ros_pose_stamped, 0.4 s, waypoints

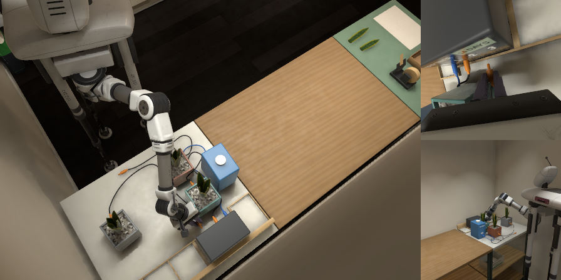R 848 248 52, 23 45 -86, 28 -88 -38, 13. Base. Camera 1114 162 1465, -39 16 -91, 31 95 4
pose: {position: {x: 0.8480, y: 0.2482, z: 0.0516}, orientation: {x: -0.959, y: -0.112, z: -0.146, w: 0.217}}
gripper: {position: 0.0126}
base: {forward: 0.0000, left: 0.0000, turn_left: 0.000}

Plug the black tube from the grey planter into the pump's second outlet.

pose: {position: {x: 0.8616, y: 0.2701, z: 0.0490}, orientation: {x: -0.958, y: -0.115, z: -0.116, w: 0.236}}
gripper: {position: 0.0002}
base: {forward: 0.0001, left: 0.0000, turn_left: 0.000}
